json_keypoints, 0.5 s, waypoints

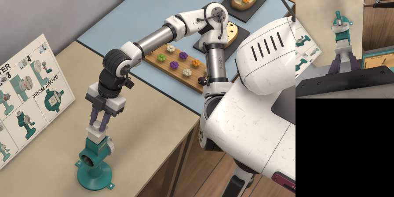R 562 173 305, 1 34 -94, -100 2 0, 27. Base. Camera 54 907 1532, 28 -57 -77, -83 -55 11
{"arm": {"points": [561.6, 131.5, 417.9, 585.9, 172.5, 305.3, 539.1, 173.2, 305.3]}, "base": [0.0, 0.0, 0.000]}

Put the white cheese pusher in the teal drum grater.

{"arm": {"points": [562.2, 132.6, 411.2, 583.8, 172.8, 298.4, 543.0, 173.5, 298.2]}, "base": [-0.5, 0.0, 0.000]}
